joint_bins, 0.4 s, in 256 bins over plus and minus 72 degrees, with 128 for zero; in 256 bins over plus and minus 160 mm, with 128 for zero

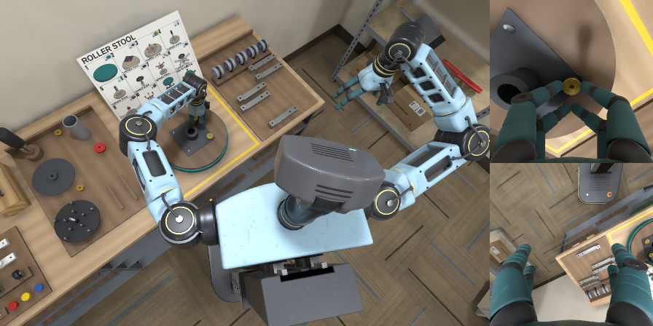R joints 116 71 -82 113 -68 115 138, 376 -304 1192, 0 0 -100, 0 100 0, 112, tips 19 -66 131, 19 66 131, -19 66 131, -19 -66 131. L joints 84 27 -109 67 -86 68 25, 560 176 849, 0 0 -100, 96 -27 0, 22, tips 18 19 131, 19 -19 131, -19 -7 128, -19 7 128. Torso joints 731. Base. Camera -24 165 1861, 33 -14 -93, -16 -98 9

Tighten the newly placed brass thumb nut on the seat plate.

128 128 128 128 128 128 128 255 128 128 128 128 128 128 128 128 128 128 128 128 127 124 129 117 131 129 213 76 128 133 128 128 125 128 128 117 130 128 139 130 128 128 128 128
